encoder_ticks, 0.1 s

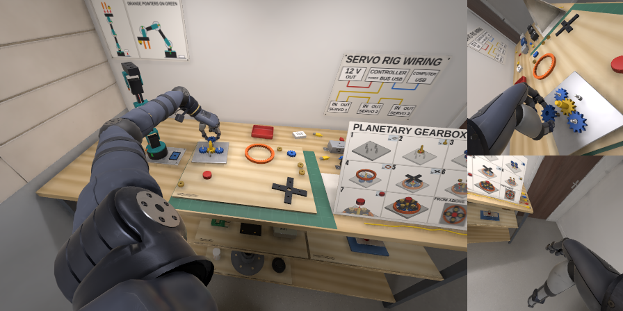R joints 38 123 -29 123 108 -51 18, 388 -434 268, 0 0 -100, 100 0 0, 96, tips 15 -12 123, 21 106 124, 4 106 125, -13 107 122, -28 104 102. L joints 34 80 -31 51 117 -73 -85, 455 675 68, 10 11 -99, -74 68 0, 18, tips 15 -24 124, 15 -68 125, 6 -45 63, -10 -43 56, -22 -42 51. Torso joints 584. Base. Head 52 40. Camera 103 67 546, 47 60 -64, 79 -62 0
2475,3450,1719,3452,3277,1470,2253,96,15,-12,123,21,106,124,4,106,125,-13,107,122,-28,104,102,2436,2961,1695,2630,3379,1216,1081,18,15,-24,124,15,-68,125,6,-45,63,-10,-43,56,-22,-42,51,584,0,0,2048,2638,2502

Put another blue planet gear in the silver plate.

2475,3450,1719,3452,3277,1470,2252,96,15,-12,123,21,106,124,4,106,125,-13,107,122,-28,104,102,2426,2965,1695,2636,3388,1219,1076,3,17,-45,118,18,-48,118,6,-45,63,-11,-42,56,-21,-41,51,584,0,0,2048,2638,2502
